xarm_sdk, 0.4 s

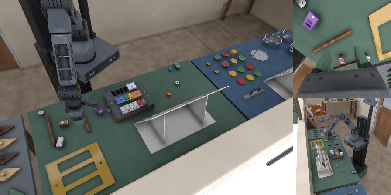R 349 -286 102, 1 1 -100, 72 -69 -1, 64. Base. Camera 878 -543 919, -33 53 -78, 80 59 6
arm.set_servo_cartesian([349.2, -285.5, 102.0, -179.7, -0.8, 46.3])
arm.set_gripper_position(578)
base.move(0.0, 0.0, 0.0)

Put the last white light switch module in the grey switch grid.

arm.set_servo_cartesian([337.9, -391.0, 100.1, -179.9, -0.2, 40.7])
